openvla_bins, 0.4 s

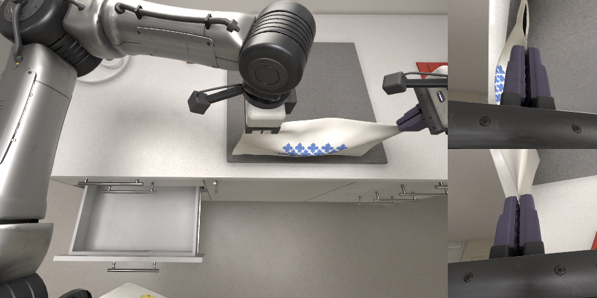R 357 -48 404, 0 36 93, 1 -93 36, 2. L 61 -50 404, 0 36 93, 1 -93 36, 2. Base. Camera 1461, 0 -36 -93

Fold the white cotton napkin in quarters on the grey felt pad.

128 128 128 128 128 128 0 128 128 128 128 128 128 0 128 128 128
